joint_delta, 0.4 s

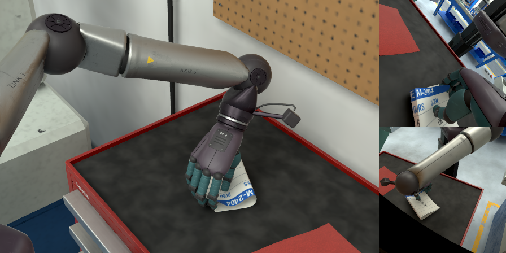R joints 11 83 -70 65 50 102 134, 401 -349 17, 2 2 -100, -90 44 -1, 37, tips 15 21 124, 21 73 126, 4 73 125, -13 68 122, -28 70 110. Torso joints 820. Camera -317 -375 720, 79 9 -60, 12 -99 1

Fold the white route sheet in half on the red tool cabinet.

R524499508478538534604499t500501500i500500500m500499500r500499500l500499500
